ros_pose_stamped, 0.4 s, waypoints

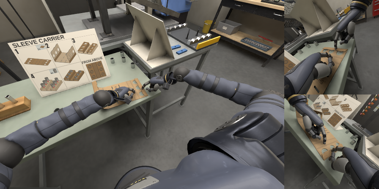R 481 -305 8, 2 16 -99, 92 39 9, 0, tips 33 78 95, 29 111 121, 6 41 64, -10 37 59, -22 37 54. L 501 -160 0, -2 -27 -96, -72 68 -17, 0, tips 33 -78 95, 29 -106 123, 5 -40 64, -10 -38 59, -22 -37 55. Base. Camera 117 -36 534, 56 -31 -77, -48 -88 0
right_pose: {position: {x: 0.4806, y: -0.3050, z: 0.0078}, orientation: {x: -0.546, y: -0.833, z: -0.075, w: 0.036}}
right_gripper: {position: 0.0000}
right_thumb: {thumb_x: 0.0327, thumb_y: 0.0779, thumb_z: 0.0949}
right_index: {index_x: 0.0289, index_y: 0.1112, index_z: 0.1205}
right_middle: {middle_x: 0.0055, middle_y: 0.0406, middle_z: 0.0639}
right_ring: {ring_x: -0.0099, ring_y: 0.0373, ring_z: 0.0591}
right_little: {little_x: -0.0220, little_y: 0.0372, little_z: 0.0542}
left_pose: {position: {x: 0.5010, y: -0.1603, z: -0.0003}, orientation: {x: 0.384, y: -0.914, z: 0.119, w: 0.062}}
left_gripper: {position: 0.0000}
left_thumb: {thumb_x: 0.0327, thumb_y: -0.0780, thumb_z: 0.0949}
left_index: {index_x: 0.0285, index_y: -0.1058, index_z: 0.1227}
left_middle: {middle_x: 0.0052, middle_y: -0.0404, middle_z: 0.0638}
left_ring: {ring_x: -0.0097, ring_y: -0.0376, ring_z: 0.0586}
left_little: {little_x: -0.0223, little_y: -0.0372, little_z: 0.0548}
base: {forward: 0.0000, left: 0.0000, turn_left: 0.000}

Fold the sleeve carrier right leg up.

right_pose: {position: {x: 0.4779, y: -0.3248, z: 0.0086}, orientation: {x: -0.547, y: -0.831, z: -0.089, w: 0.050}}
right_index: {index_x: 0.0269, index_y: 0.1002, index_z: 0.1235}
right_middle: {middle_x: 0.0055, middle_y: 0.0407, middle_z: 0.0638}
right_ring: {ring_x: -0.0098, ring_y: 0.0377, ring_z: 0.0584}
right_little: {little_x: -0.0218, little_y: 0.0372, little_z: 0.0541}
left_pose: {position: {x: 0.5017, y: -0.1595, z: -0.0197}, orientation: {x: 0.385, y: -0.914, z: 0.116, w: 0.062}}
left_thumb: {thumb_x: 0.0327, thumb_y: -0.0779, thumb_z: 0.0942}
left_index: {index_x: 0.0285, index_y: -0.1118, index_z: 0.1207}
left_middle: {middle_x: 0.0051, middle_y: -0.0404, middle_z: 0.0642}
left_ring: {ring_x: -0.0096, ring_y: -0.0371, ring_z: 0.0593}
left_little: {little_x: -0.0222, little_y: -0.0373, little_z: 0.0548}
